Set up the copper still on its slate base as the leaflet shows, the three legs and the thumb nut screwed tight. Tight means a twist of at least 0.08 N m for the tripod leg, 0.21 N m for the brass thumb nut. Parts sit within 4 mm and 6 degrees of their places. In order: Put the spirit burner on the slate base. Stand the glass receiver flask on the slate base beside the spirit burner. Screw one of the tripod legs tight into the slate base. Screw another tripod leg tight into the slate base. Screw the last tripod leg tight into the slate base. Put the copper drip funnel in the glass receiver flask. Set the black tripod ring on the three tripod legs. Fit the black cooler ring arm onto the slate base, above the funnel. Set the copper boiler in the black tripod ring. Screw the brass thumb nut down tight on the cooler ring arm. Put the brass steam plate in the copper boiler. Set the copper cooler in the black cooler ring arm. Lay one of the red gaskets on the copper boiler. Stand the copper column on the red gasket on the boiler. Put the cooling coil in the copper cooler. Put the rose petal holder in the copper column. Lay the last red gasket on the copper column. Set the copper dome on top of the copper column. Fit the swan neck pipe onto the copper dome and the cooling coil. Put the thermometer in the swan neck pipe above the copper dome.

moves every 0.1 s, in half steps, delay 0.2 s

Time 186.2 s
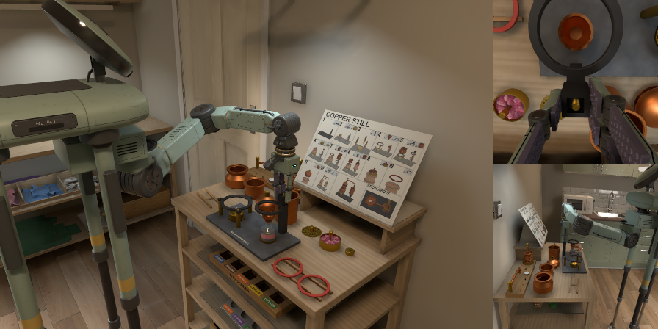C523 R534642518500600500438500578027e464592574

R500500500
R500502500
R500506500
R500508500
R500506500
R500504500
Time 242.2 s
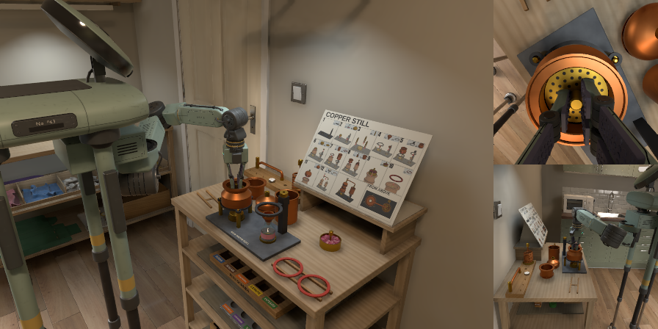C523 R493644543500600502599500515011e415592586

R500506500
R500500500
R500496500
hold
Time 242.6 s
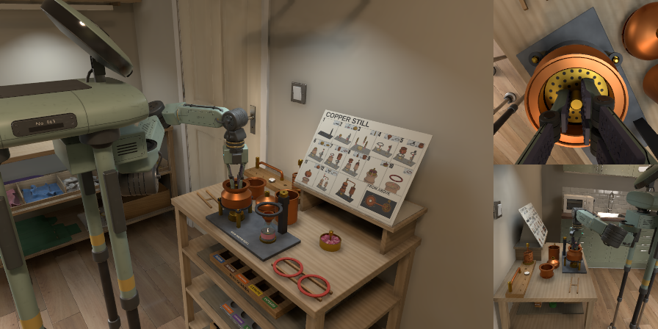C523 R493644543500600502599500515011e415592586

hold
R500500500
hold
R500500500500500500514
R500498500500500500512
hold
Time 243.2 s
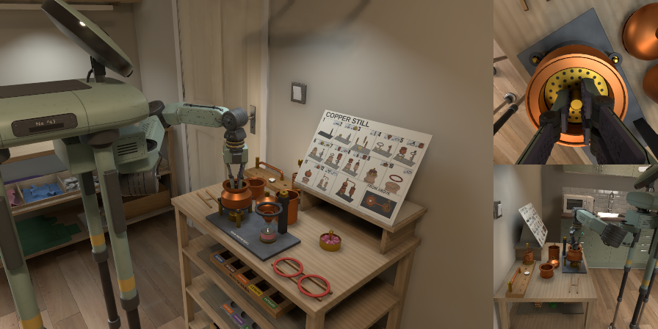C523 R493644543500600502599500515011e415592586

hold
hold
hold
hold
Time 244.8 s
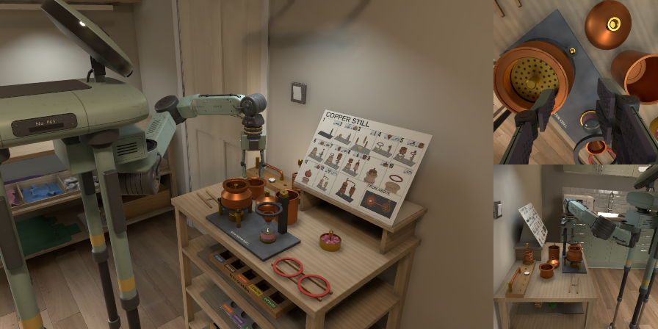C523 R513634543499600501600501503055e437588583

R597536503499518498540
R577548501499514498534
R556554501e541526491
R532548501501502497500
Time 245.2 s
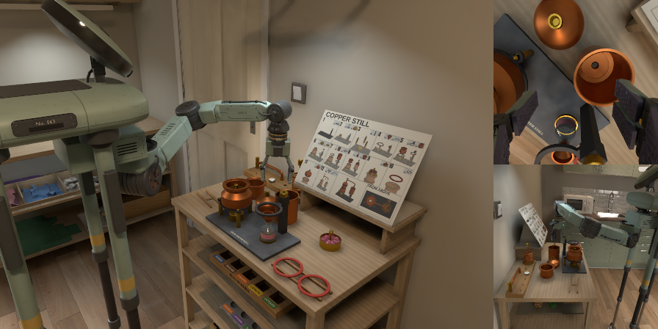C523 R534640544499600500600501491091e454593580

R513534501
R502518499
hold
hold
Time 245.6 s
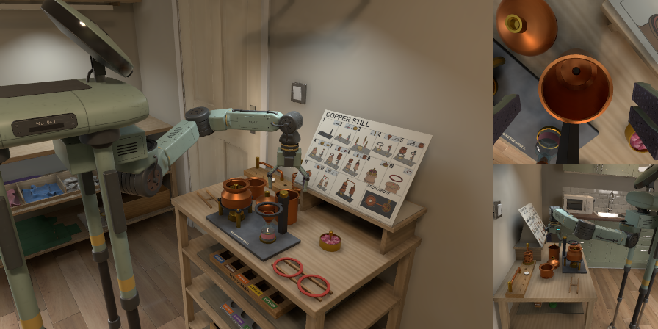C523 R540649544499600500599501489111e457597579

hold
R501512502
R501526502
R500534500
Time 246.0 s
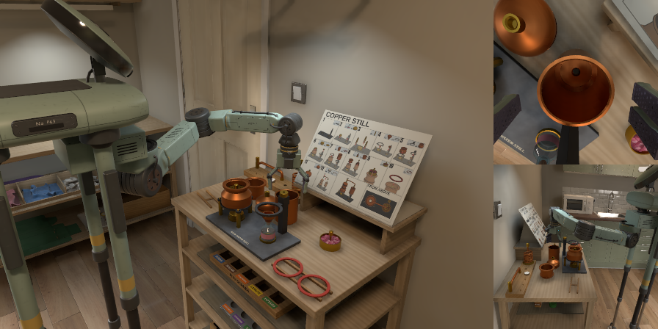C523 R540649544500600500599500489111e457597579

R500534500
R500526500
R500512500
R500504500
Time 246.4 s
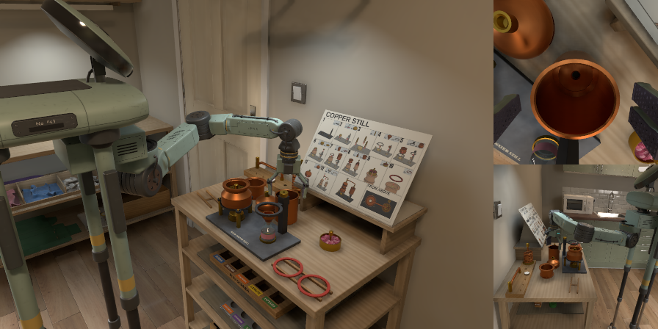C523 R540657544500600500599500489111e457601580

hold
R500500500500500500469
hold
hold
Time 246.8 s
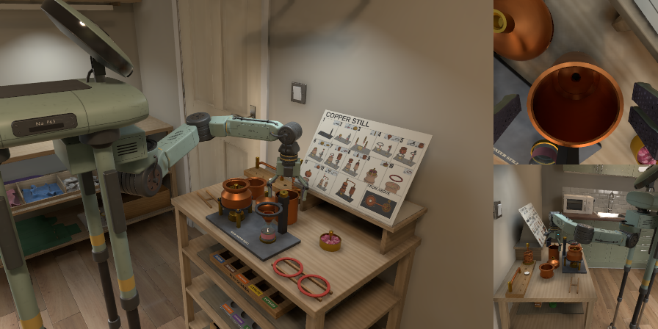C523 R540657544500600500599500489111e457601580

hold
hold
hold
hold
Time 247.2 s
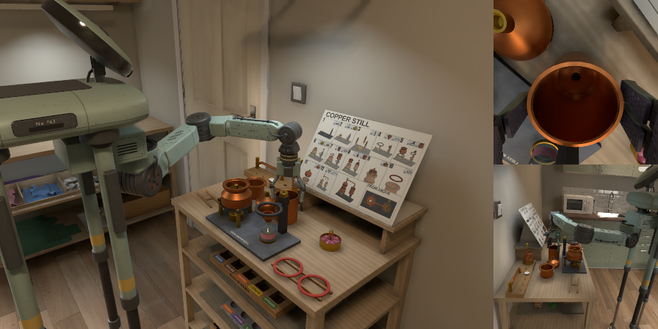C523 R540657544500600500599500489088e457601580

hold
hold
R500500500500500500490
Re499492498
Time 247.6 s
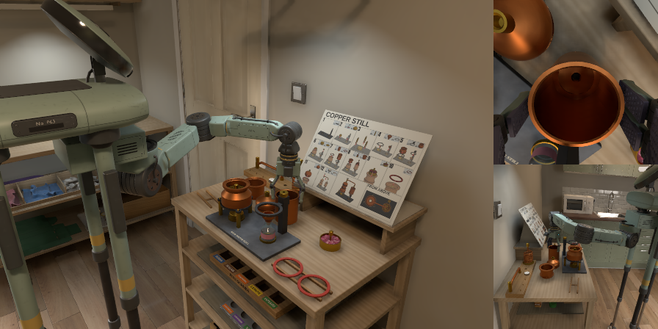C523 R540657544500600500599500489088e457601580

hold
hold
hold
hold
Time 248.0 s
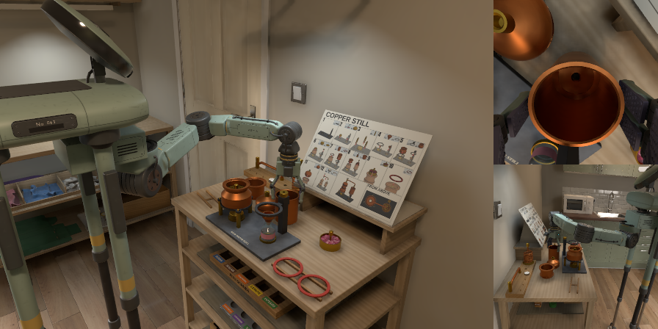C523 R540657544500600500599500489088e457600580

hold
R500488500
R500474500
R500446500
R499420498e499462492
R499402498e500450487
R499396496e500450483
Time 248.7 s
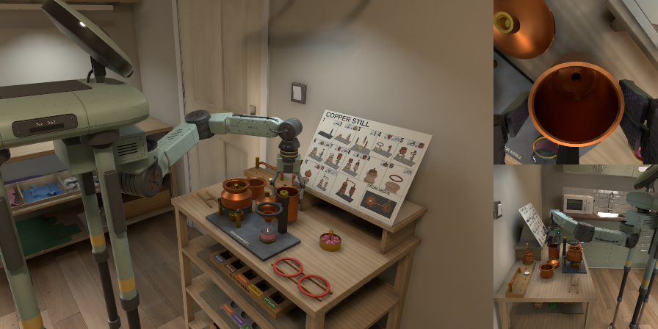C523 R539650544500600500599500489088e457596579

R498392494e501450480
R495390491e502448478
R493392488e502448476
R491398482e504452475
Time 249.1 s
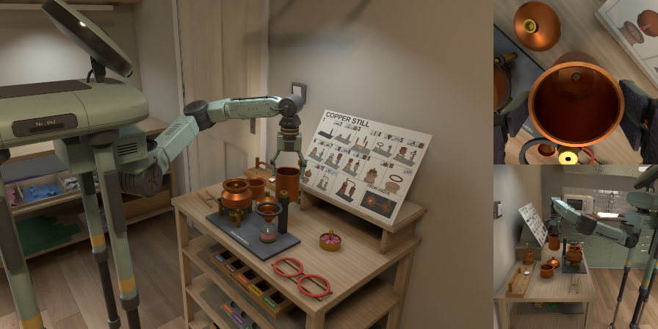C523 R539628543500600500599500489088e457585575

R488414474e502458476
R483432466e499464481
R476464453e494478489
R468490442e492488496
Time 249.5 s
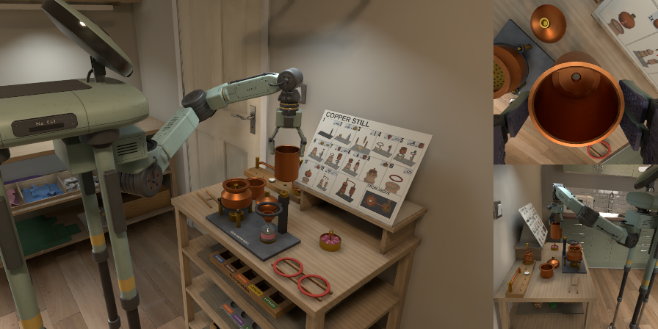C523 R537608539500600500599500489088e458576570

R462504427e491490499
R459506424e494488496
R466504436e496490495
R474502454
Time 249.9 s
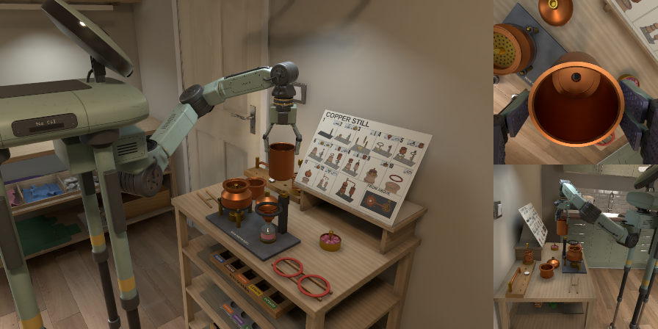C523 R529606523500600500599500489088e456573569

R484502469
R489504476e512514504
R484516469e518528508
R479532461
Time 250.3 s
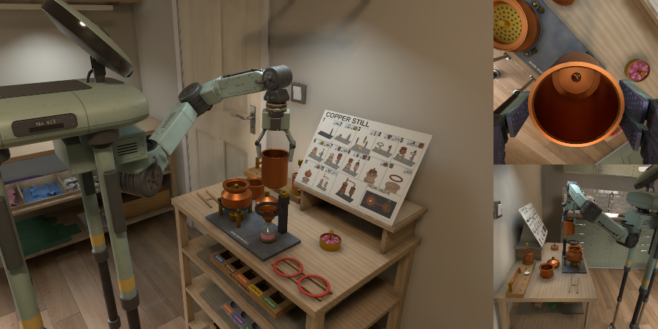C523 R524607515500600500599500489088e457573569

R480554463
R486566473
R493554488
R498534494e499512509
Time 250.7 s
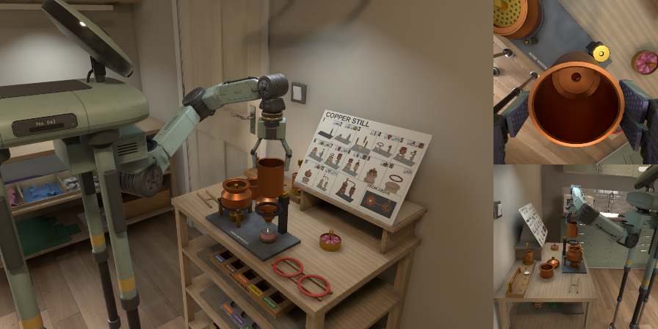C523 R521615509500600501599500489088e460579571

R499514498e495502504
hold
hold
hold
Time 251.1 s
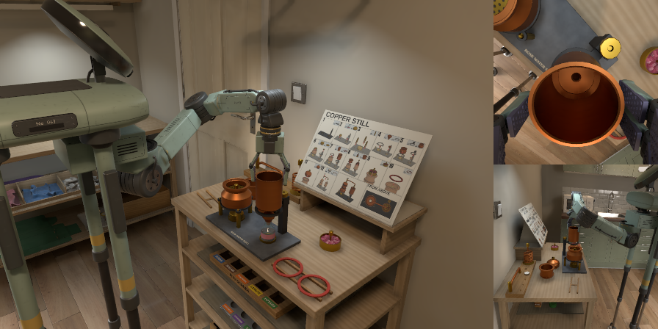C523 R520622507500600500599500489088e460580571

R500500500
R500504500
R499508503
R499510503
R500510500
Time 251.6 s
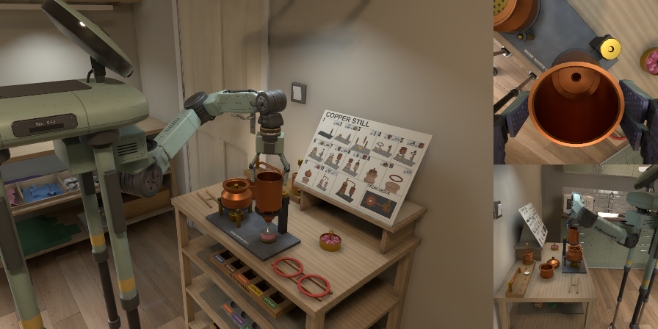C523 R520623508499600500599501489088e460581572

R501510497
R499508498
R500508500
R500506500
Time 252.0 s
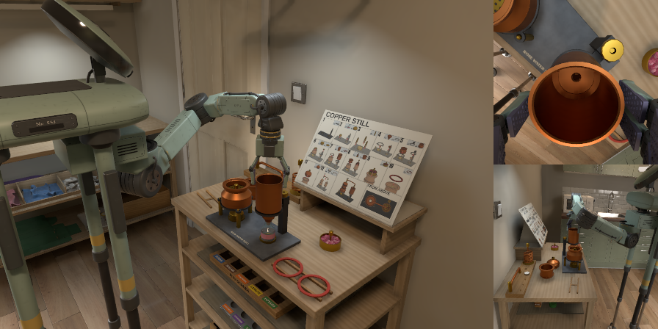C523 R520626508499600500599501489088e460582572

R500496500
hold
hold
hold
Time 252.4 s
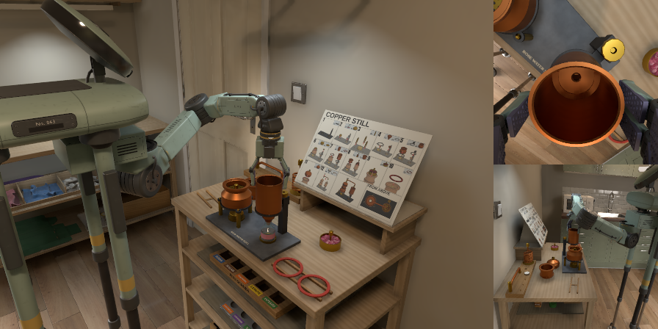C523 R521625508500600500599500489088e460582572

hold
hold
R500498500500500500514
hold
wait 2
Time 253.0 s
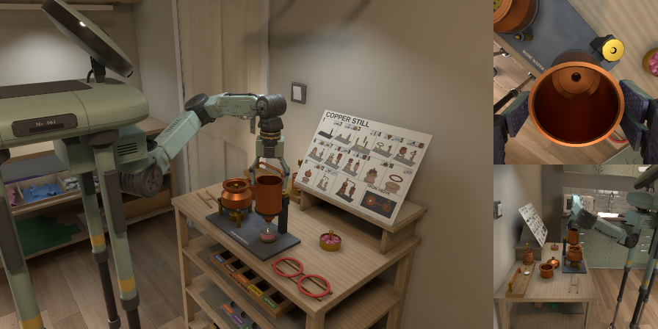C523 R520625508500600500599500489095e460582572

hold
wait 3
R500488500
R500474500
R502450495
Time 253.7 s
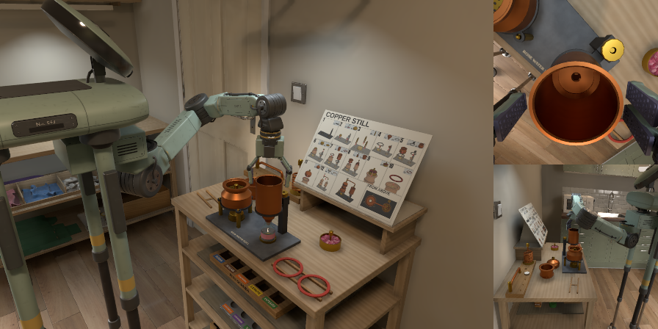C523 R520625508499600500599501489102e460582572

R507436489500500500506e507468478
R511442477e513466472
R516462468500496500500
R523492458500488500500
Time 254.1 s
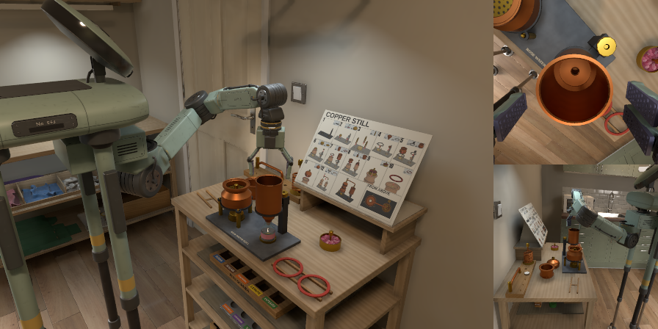C523 R522613505500600500599500489106e462577568

R526520450500482500500e547506472
R532546441500480500500e560526471
R535562434500480500500
R536570431500482500500
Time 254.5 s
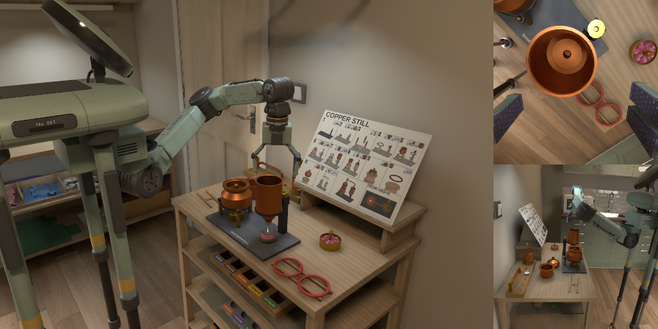C523 R527616495499600500600501500108e471577562

R536570429499482498500
R536572431499482498500e558536460
R536572431499482498500e561550458
R536574431499482498500e555546454
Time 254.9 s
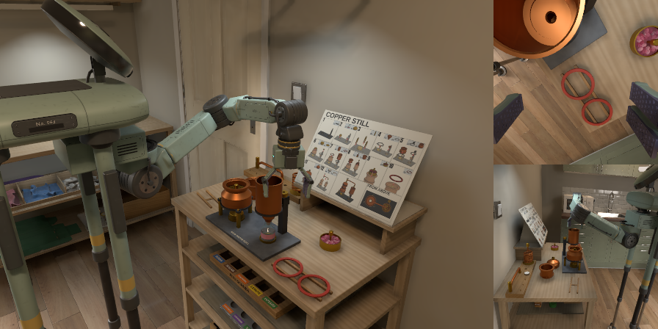C523 R535631480499600500599501514108e484583553

R536574429499482498500e549536448
R536572429499482498500e546530445
R536570431499480498500e541530444
R534572436499480498500e537532446
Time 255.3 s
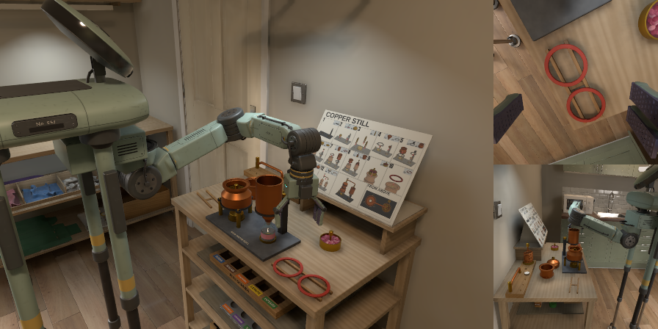C523 R542644467499600500597501525108e495591541

R530574444499480498500e531534452
R524574455499486498500e524536461
R518570468e517534472
R512554481
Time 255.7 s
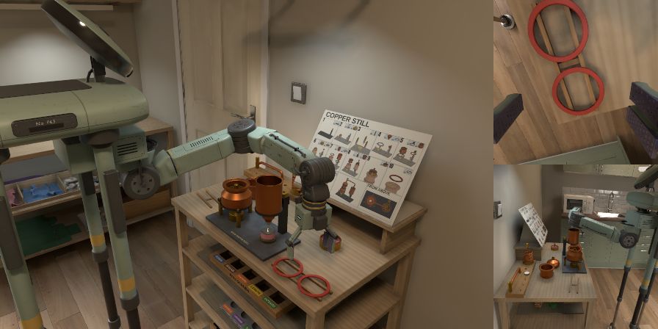C523 R548660454499600501592501539108e502599530

R505536492
R501516497
hold
R501500502499500498500
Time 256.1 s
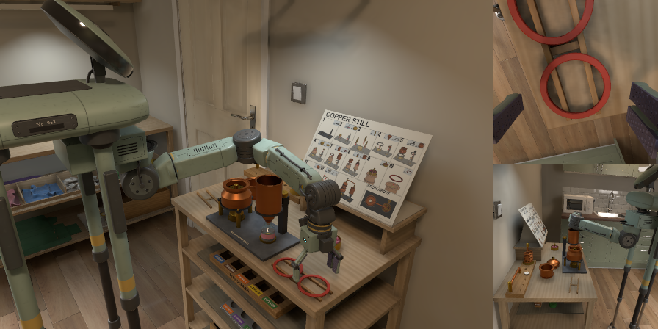C523 R550670451499600500592501540108e504603528

hold
hold
hold
hold
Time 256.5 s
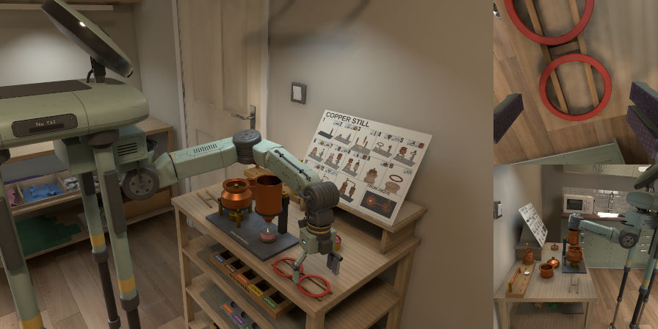C523 R550670451500600500592500540108e504603528

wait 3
Re499482496
Re493450488
R499498498e489430481
Re487428475
Re483428472
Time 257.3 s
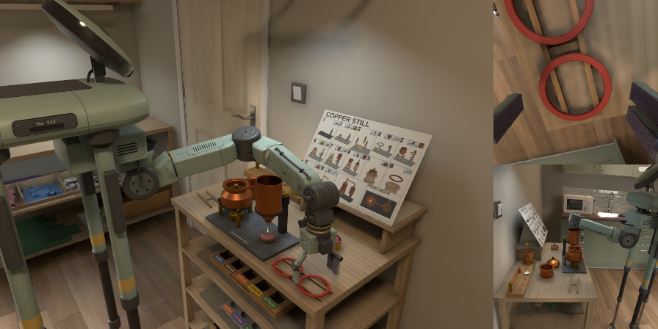C523 R550670451500600500592500540108e503594526

R501500502e482432468
Re480436465
Re481442460
Re482450464
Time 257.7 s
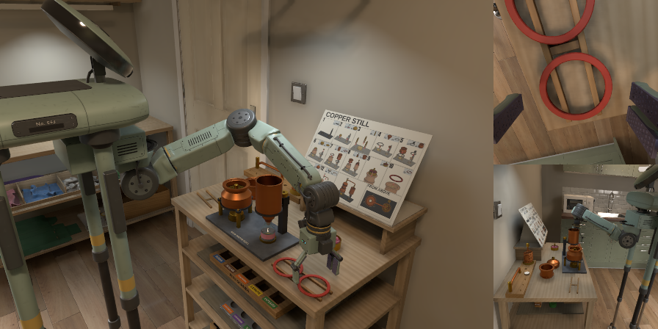C523 R550670451500600500592500540108e499580519

hold
hold
R500500500
hold
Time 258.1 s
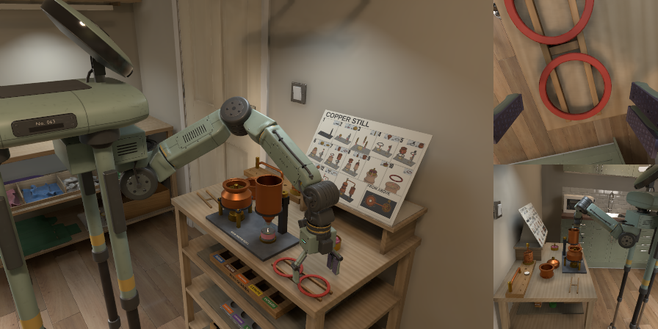C523 R550670451500600500592500540108e497574515

hold
R500512500
R500524500
R500532500e514530510
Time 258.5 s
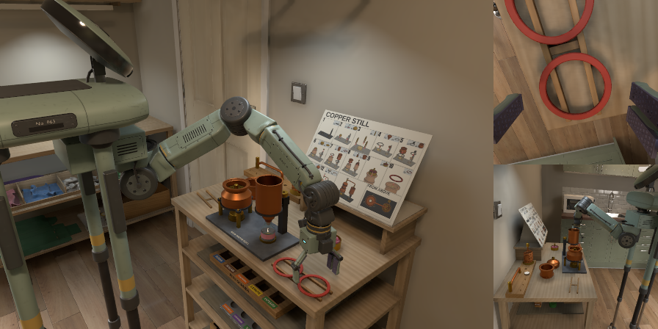C523 R550671451500600500592500540108e497574515

R500532500e515538518
R501524502e513534517
R500512500e508522510
hold
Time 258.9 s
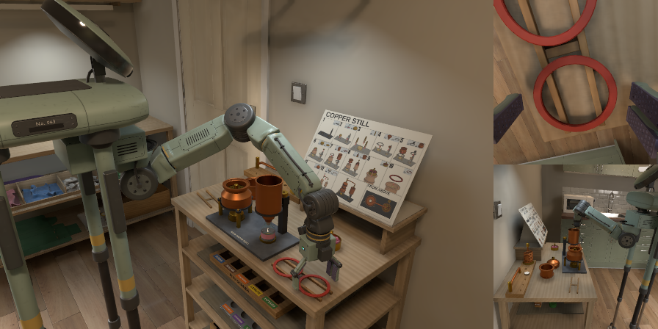C523 R550677451500600500592500540108e500581517

hold
hold
R500500500500500500474
hold
hold
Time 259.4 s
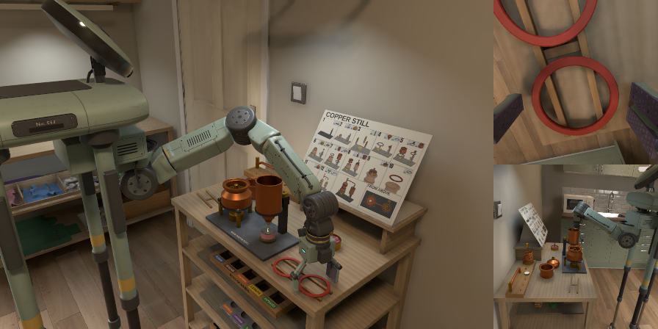C523 R550677451500600500592500540108e500582518

hold
hold
hold
hold
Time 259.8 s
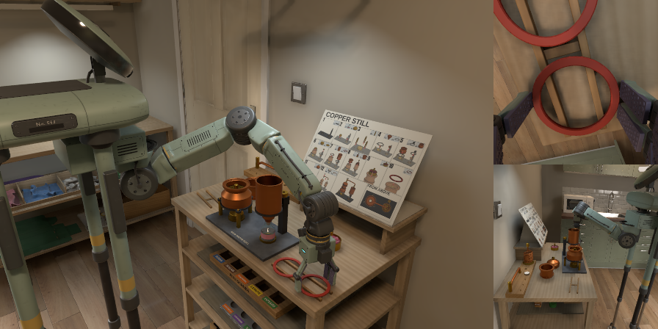C523 R550677451500600500592500540091e500582518

hold
hold
hold
R500486500e502506510
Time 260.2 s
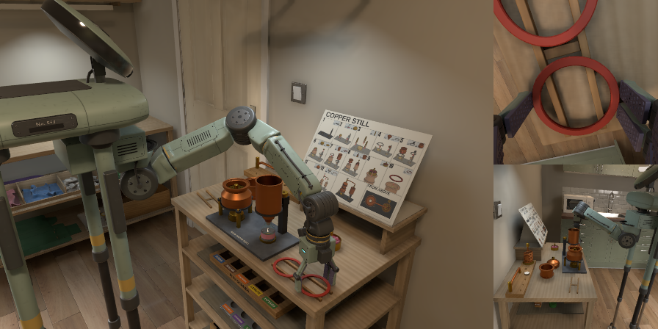C523 R550677451500600500592500540090e500582518

R500470500e501510519
R499442503e498512529
R499418503e497516533
R497398503e497516533
R496390506e499516526
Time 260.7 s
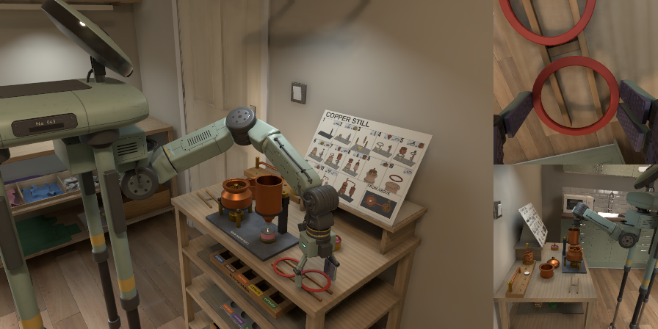C523 R550668451500600500592500540090e500584523

R495388510e499512520
R492386514e499506513
R488390519e493494511
R484392525e485472510
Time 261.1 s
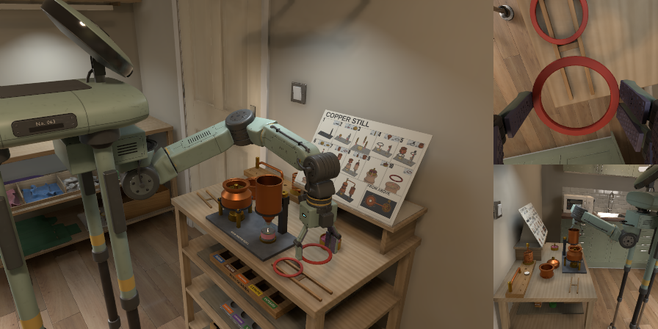C523 R549642453501600500592500540090e499586528

R477394536e474458516
R471402547e465456528
R460424564e459464549
R451448580e452476567
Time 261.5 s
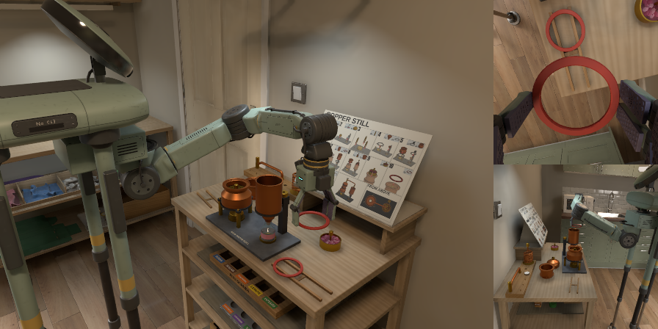C523 R545622459501600500592500540090e494579533

R442474592e444490585
R439496595e441502588
R439506599e435510590
R440506597e432514583
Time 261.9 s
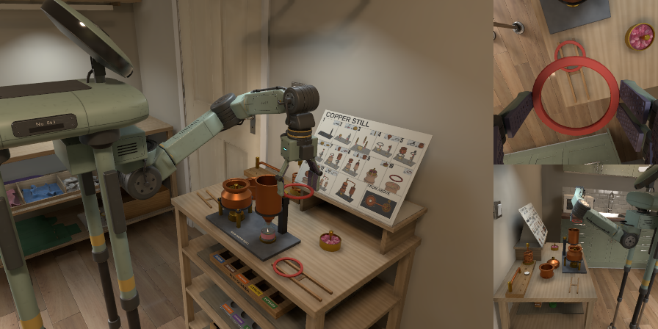C523 R533613479501600500592499540090e482576550

R440506597e427518578
R438506598e418516573
R437506600e408510568
R438506598e406514563
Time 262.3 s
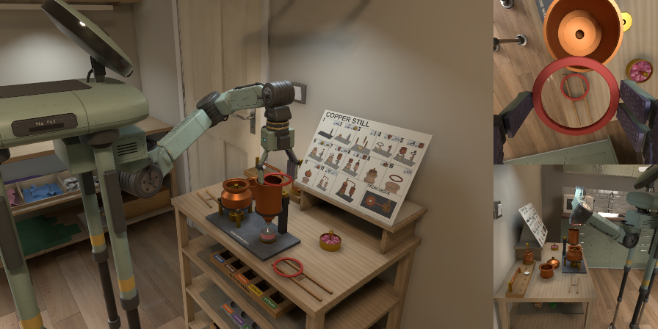C523 R522614497501600500592499540090e466580567

R440506597e410526557
R438508598e408530551
R440516597e393514540
R441526594e386512532
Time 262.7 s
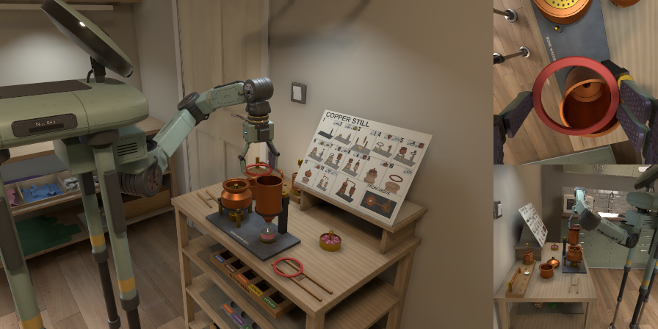C523 R509615517501600500592499540090e446585580

R446544584e387510523
R453564575e401524520
R466580553e434542518
R478584534e459554517
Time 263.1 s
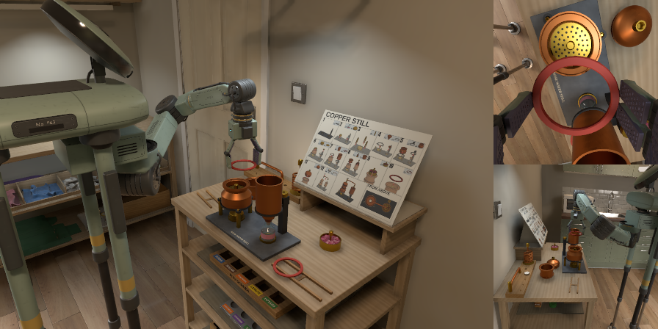C523 R496624538500600500592500540090e423588585

R491566516e480536510
R498542505
R500518500
hold
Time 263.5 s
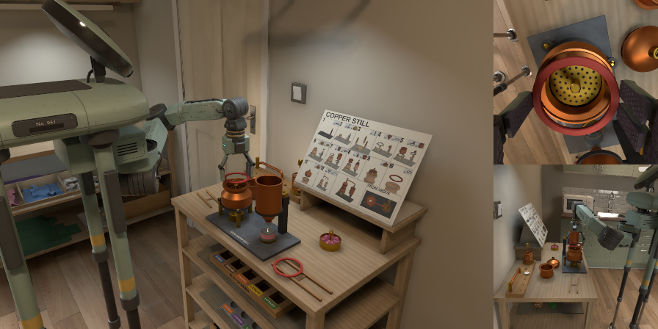C523 R493637543500600500592500540090e417596588

hold
hold
R500502500
R498506501
R498508501
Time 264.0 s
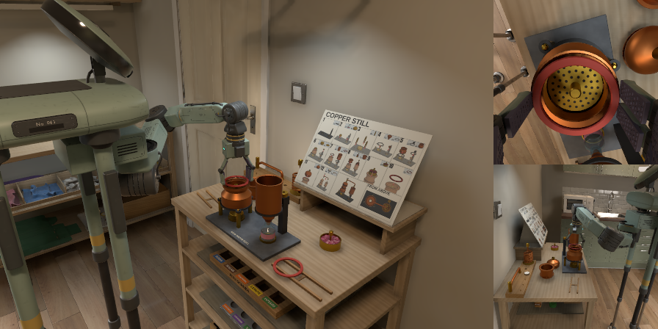C523 R493639543500600500592500540090e417597588

R500510500
R500510500
R500508500
R500500500
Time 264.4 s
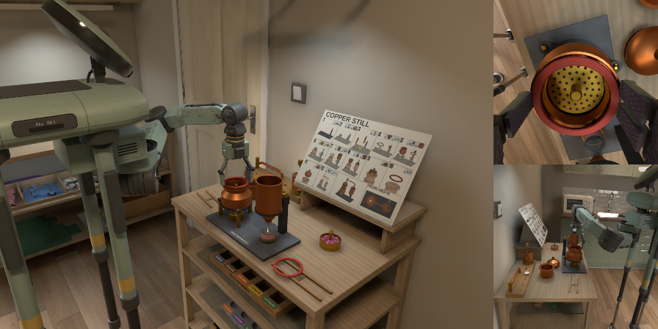C523 R493641543500600500592500540090e417598588

R500498500
hold
hold
hold
hold
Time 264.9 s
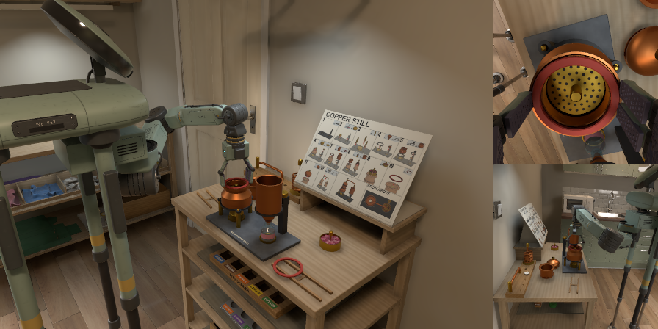C523 R493640543500600500592500540090e417598588

R500500500500500500514
R500498500500500500510
hold
hold
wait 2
